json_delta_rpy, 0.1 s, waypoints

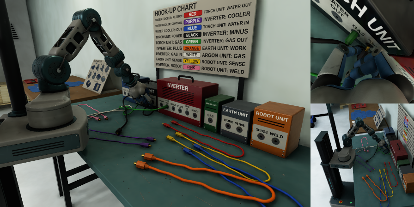R 547 342 55, 58 13 -80, 22 -97 1, 18, tips 0 -16 157, -14 0 124, 0 21 160, 24 0 96. Base. Camera 138 -742 391, 37 88 -28, 92 -39 -2

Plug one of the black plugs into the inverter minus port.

{"arm": {"position": {"x": 2.9, "y": 1.5, "z": -2.1}, "rotation": {"roll": 0.1, "pitch": -0.1, "yaw": -0.1}, "grip": 0.02, "thumb": {"thumb_x": 0.0, "thumb_y": 1.8, "thumb_z": -0.7}, "index": {"index_x": -1.2, "index_y": 0.0, "index_z": -2.4}, "middle": {"middle_x": 0.0, "middle_y": -10.3, "middle_z": -5.0}, "ring": {"ring_x": -0.2, "ring_y": 0.0, "ring_z": 2.7}}, "base": {"forward": 0.1, "left": 0.0, "turn_left": 0.0}}
